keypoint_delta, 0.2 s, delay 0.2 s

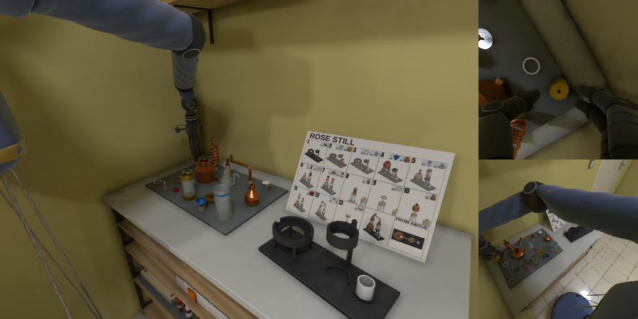R -249 460 1205, -1 100 3, -19 -3 98, 65, tips 0 -45 177, 15 43 178, -15 43 178. Base. Camera 535, -2 38 92, 100 5 0

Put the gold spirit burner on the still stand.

R500527501499499505501499496t500501500i500499500m500499500 B500500500
